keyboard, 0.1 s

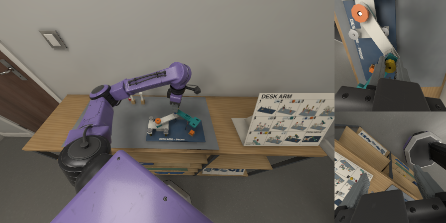R 468 316 21, 0 100 0, -64 0 -77, 94. L 46 460 387, 0 100 0, 27 0 96, 23. Base. Head 34 52. Camera 618, 0 78 62, 100 0 0

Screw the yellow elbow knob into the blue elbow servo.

L> x22
